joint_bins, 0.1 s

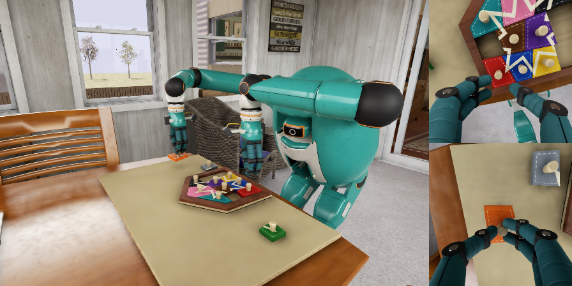R joints 111 74 -77 103 97 -86 -36, 524 -234 85, 0 0 -100, 1 100 0, 6, tips 0 -12 146, 12 12 147, -12 11 146. L joints 113 58 -69 114 -84 93 -29, 451 96 104, 0 1 -100, -35 -94 -1, 25, tips 0 22 146, 12 -20 147, -12 -21 147. Torso joints 356. Base. Camera 942 641 403, -53 -79 -29, -83 56 0

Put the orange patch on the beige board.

128 129 128 128 128 128 127 0 128 128 128 128 128 128 128 128 128 128 127 128 128 128 128 129 51 128 128 128 128 128 128 128 128 128 128 128 128 128
